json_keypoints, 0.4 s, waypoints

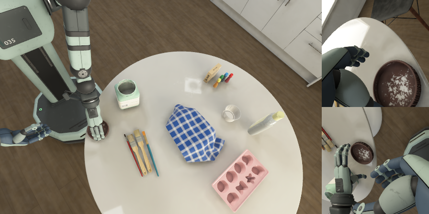R 464 -102 204, 9 100 0, -1 0 -100, 49, tips 13 9 105, 18 70 106, 3 70 105, -10 70 102. L 490 43 52, 0 0 -100, -93 38 0, 81, tips 12 26 94, 17 -104 95, 3 -105 95, -10 -105 92. Camera 816 17 833, -26 36 -90, 63 77 12
{"right": {"points": [452.9, -221.4, 204.7, 464.0, -101.8, 238.5, 463.5, -102.0, 169.9], "thumb": [12.8, 8.9, 104.8], "index": [17.6, 69.9, 105.6], "middle": [3.4, 70.3, 105.4], "ring": [-10.4, 70.4, 102.3]}, "left": {"points": [490.8, 42.5, 171.6, 443.8, 62.1, 51.8, 537.0, 24.1, 51.3], "thumb": [12.4, 26.2, 93.5], "index": [17.5, -103.8, 94.5], "middle": [3.4, -104.9, 95.5], "ring": [-10.4, -105.2, 92.5]}}

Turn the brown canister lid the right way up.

{"right": {"points": [452.8, -221.2, 204.8, 463.8, -101.6, 238.5, 463.3, -101.8, 170.0], "thumb": [12.8, 8.3, 104.6], "index": [17.6, 70.4, 105.7], "middle": [3.4, 70.7, 105.3], "ring": [-10.4, 70.7, 102.2]}, "left": {"points": [496.7, 39.2, 133.4, 449.9, 58.8, 13.6, 543.0, 20.7, 13.2], "thumb": [12.6, 21.0, 97.2], "index": [17.4, -97.8, 99.0], "middle": [3.4, -99.2, 99.4], "ring": [-10.4, -100.6, 95.7]}}
